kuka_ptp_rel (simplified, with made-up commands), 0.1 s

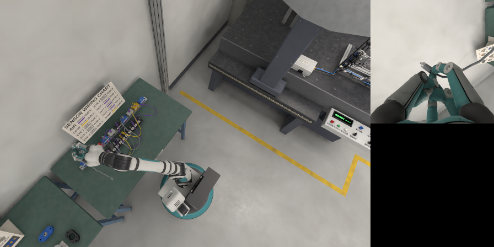R joints -41 2 39 -21 63 -70, 507 285 1604, 91 36 -21, -35 93 9, 21, tips 0 23 109, 10 -2 144, -16 -18 82, -5 8 143, -23 -7 146. Torso joints 511. Base. Camera -33 185 2529, 21 -33 -92, -80 -59 3

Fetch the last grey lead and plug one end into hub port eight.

GRIP(18.2)
SET_base({forward 0.0, left 2.7, turn_left -0.01})
